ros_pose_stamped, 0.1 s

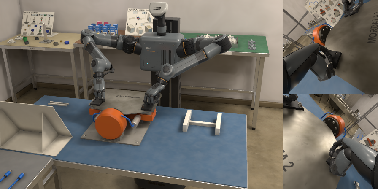R 530 -253 116, -1 -1 -100, 94 34 -1, 2, tips 11 33 106, 25 58 109, 6 45 64, -14 42 56. L 528 55 118, 1 0 -100, -79 61 -1, 1, tips 18 -33 107, 25 -57 109, 6 -45 63, -13 -42 57. Base. Camera 2228 514 990, -87 -27 -41, -28 96 -3
right_pose: {position: {x: 0.5302, y: -0.2525, z: 0.1164}, orientation: {x: -0.576, y: -0.817, z: 0.006, w: 0.004}}
right_gripper: {position: 0.0021}
right_thumb: {thumb_x: 0.0107, thumb_y: 0.0328, thumb_z: 0.1059}
right_index: {index_x: 0.0250, index_y: 0.0582, index_z: 0.1089}
right_middle: {middle_x: 0.0056, middle_y: 0.0447, middle_z: 0.0640}
right_ring: {ring_x: -0.0135, ring_y: 0.0424, ring_z: 0.0562}
left_pose: {position: {x: 0.5279, y: 0.0553, z: 0.1179}, orientation: {x: -0.443, y: 0.897, z: -0.004, w: 0.005}}
left_gripper: {position: 0.0010}
left_thumb: {thumb_x: 0.0175, thumb_y: -0.0333, thumb_z: 0.1071}
left_index: {index_x: 0.0248, index_y: -0.0568, index_z: 0.1090}
left_middle: {middle_x: 0.0056, middle_y: -0.0447, middle_z: 0.0635}
left_ring: {ring_x: -0.0135, ring_y: -0.0421, ring_z: 0.0569}
base: {forward: 0.0000, left: 0.0000, turn_left: 0.000}

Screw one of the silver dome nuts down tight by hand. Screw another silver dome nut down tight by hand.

right_pose: {position: {x: 0.5342, y: -0.2601, z: 0.1143}, orientation: {x: -0.652, y: -0.758, z: 0.006, w: 0.005}}
right_gripper: {position: 0.0000}
right_thumb: {thumb_x: 0.0191, thumb_y: 0.0476, thumb_z: 0.0991}
right_index: {index_x: 0.0241, index_y: 0.0432, index_z: 0.0996}
right_middle: {middle_x: 0.0056, middle_y: 0.0447, middle_z: 0.0639}
right_ring: {ring_x: -0.0134, ring_y: 0.0424, ring_z: 0.0561}
left_pose: {position: {x: 0.5279, y: 0.0540, z: 0.1148}, orientation: {x: -0.318, y: 0.948, z: -0.001, w: 0.002}}
left_gripper: {position: 0.0000}
left_thumb: {thumb_x: 0.0202, thumb_y: -0.0479, thumb_z: 0.0989}
left_index: {index_x: 0.0238, index_y: -0.0406, index_z: 0.0993}
left_middle: {middle_x: 0.0056, middle_y: -0.0448, middle_z: 0.0631}
left_ring: {ring_x: -0.0133, ring_y: -0.0414, ring_z: 0.0575}
